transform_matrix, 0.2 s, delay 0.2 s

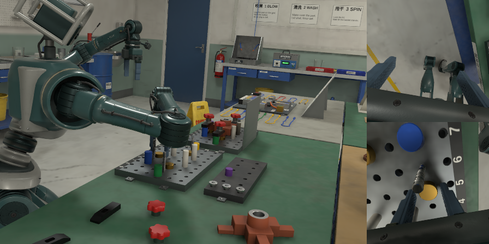R 366 -178 38, 0 0 -100, -57 82 0, 44. L 425 225 263, 0 0 -100, 0 -100 0, 110. Base. Camera -242 -1299 467, 52 82 -24, 85 -52 7
right matrix: -0.821 -0.571 -0.001 0.366 -0.571 0.821 0.000 -0.178 0.001 0.000 -1.000 0.038; gripper: 0.044
left matrix: 1.000 0.001 0.000 0.425 0.001 -1.000 0.000 0.225 0.000 0.000 -1.000 0.263; gripper: 0.110
base: 0.000 0.000 0.000

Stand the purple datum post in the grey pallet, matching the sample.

right matrix: -0.821 -0.572 0.000 0.367 -0.572 0.821 0.000 -0.177 0.000 0.000 -1.000 0.057
